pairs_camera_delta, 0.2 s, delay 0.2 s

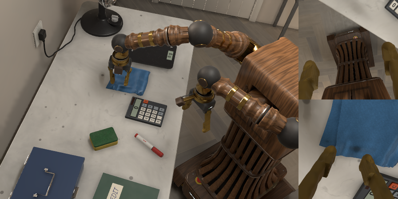R -125 -79 1575, -9 63 77, 99 16 -1, 39. L 165 63 1330, -9 63 77, -56 -67 48, 100. Camera 1965, 10 -63 -77

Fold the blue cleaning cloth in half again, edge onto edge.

R: position x=-15 y=+23 z=+20 rotation rx=-0.1 ry=-0.1 rz=+0.1 grip=+1 | L: position x=+0 y=+0 z=+0
